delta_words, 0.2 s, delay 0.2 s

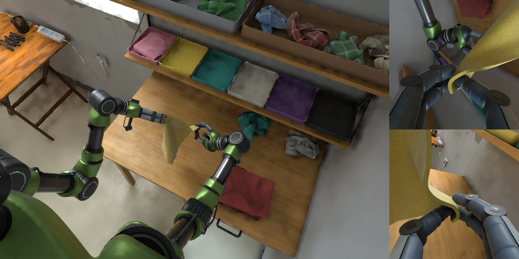R 28 1010 598, -55 30 78, 61 -49 62, 0, tips 0 -6 146, 12 6 148, -12 5 147. L -123 845 543, 92 38 -9, -25 76 60, 0, tips 0 7 146, 12 -6 147, -12 -5 148. Base. Camera 2017, 1 86 50, 100 -1 0

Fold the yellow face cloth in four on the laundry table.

R right 22 up 19 near 7 tipaway 7 ccw 3 tipright 12t500518491i500485493m500486494 L left 8 down 25 near 26 tipaway 13 ccw 1 tipleft 6t500482491i500514494m500516492 B500500500
